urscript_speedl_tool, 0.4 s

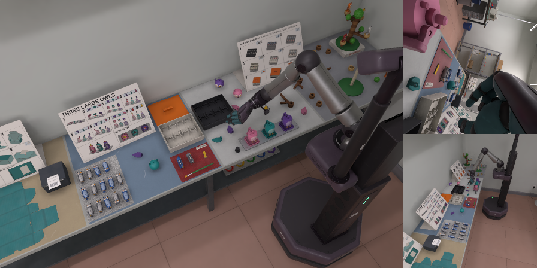R 77 1384 1085, -89 44 16, -20 -5 -98, 10, tips 15 29 124, 15 64 125, 6 44 74, -10 40 66, -21 39 59. Base. Camera 1526, -4 81 58, 100 5 0

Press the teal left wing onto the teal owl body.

speedl(in_tool([0.075, 0.046, 0.101, -0.89, 0.25, -0.58]), a=5)
rq_move(229)
set_thumb([0.000, 0.000, 0.000])
set_index([0.000, 0.000, 0.000])
set_middle([0.000, 0.000, 0.000])
set_ring([0.000, 0.000, 0.000])
set_little([0.000, 0.000, 0.000])
set_base([0.000, 0.000, 0.000])
